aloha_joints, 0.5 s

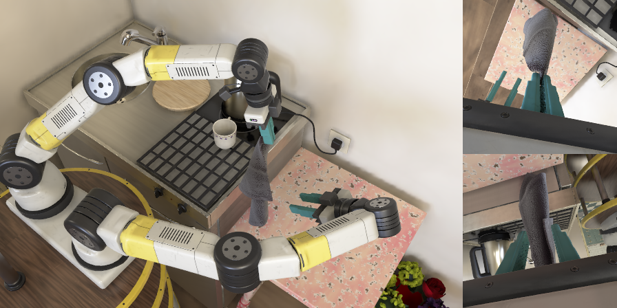R joints 80 70 81 53 -25 112 -105, 480 -517 1023, 3 82 -57, -100 4 0, 38. L joints -45 51 29 41 -29 88 -9, 501 -389 1190, 13 -16 -98, 95 31 7, 4. Camera -178 -810 2089, 49 40 -77, 62 -79 -1
[-0.789, 0.886, 0.501, 0.715, -0.497, 1.537, -0.159, 0.04, 1.401, 1.229, 1.421, 0.925, -0.438, 1.946, -1.835, 0.35]

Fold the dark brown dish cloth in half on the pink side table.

[-0.789, 0.886, 0.500, 0.715, -0.497, 1.537, -0.157, 0.00, 1.401, 1.229, 1.421, 0.925, -0.437, 1.947, -1.835, 0.35]
